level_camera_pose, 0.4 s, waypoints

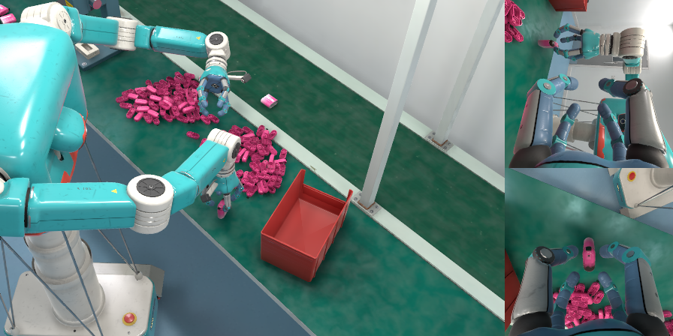R -36 1311 967, -1 100 -2, -32 1 95, 41, tips 0 -27 123, 28 0 123, 0 28 123, -27 0 123. L -68 1184 1183, -3 16 -99, 70 -70 -14, 39, tips 0 26 123, 27 0 123, 0 -27 123, -27 0 123. Camera 1376, 3 77 63, 100 -3 0
R491828492499600498468501595041t500500500i500500500m500500500r500500500 L483796546497516401570430486039t500500500i500500500m500500500r500500500

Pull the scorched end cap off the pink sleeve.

R491832492498600496468503595042i501500500
